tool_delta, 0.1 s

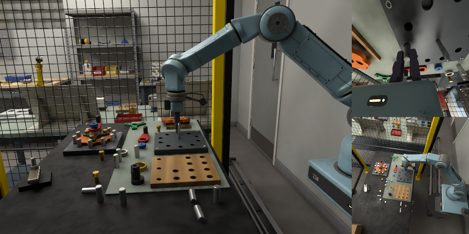R -2 268 856, 0 100 0, 7 0 -100, 13. Base. Camera 318, -1 27 96, 100 3 0

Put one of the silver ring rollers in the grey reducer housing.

R501500502500500500487
